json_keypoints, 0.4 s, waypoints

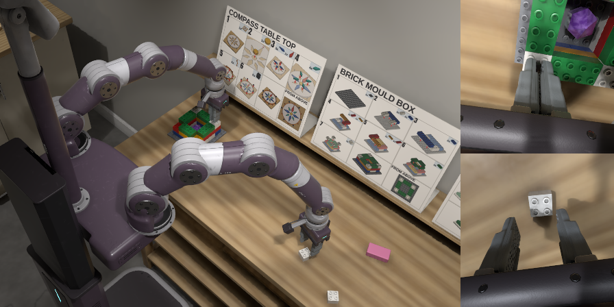R 401 -507 73, 0 -1 -100, 29 96 0, 44. L 585 79 86, 0 0 -100, -4 100 0, 6. Base. Camera -408 -893 1448, 49 44 -75, 68 -73 2
{"right": {"points": [400.3, -506.7, 192.6, 391.0, -538.2, 72.7, 410.0, -476.5, 72.4]}, "left": {"points": [584.8, 78.3, 206.0, 584.1, 91.6, 86.1, 585.1, 65.7, 86.0]}, "base": [0.0, 0.0, 0.000]}

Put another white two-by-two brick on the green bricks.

{"right": {"points": [399.9, -506.7, 192.6, 390.7, -538.1, 72.7, 409.6, -476.5, 72.4]}, "left": {"points": [584.3, 78.1, 207.9, 583.5, 92.5, 87.9, 584.6, 64.5, 87.9]}, "base": [-0.1, 0.0, 0.000]}
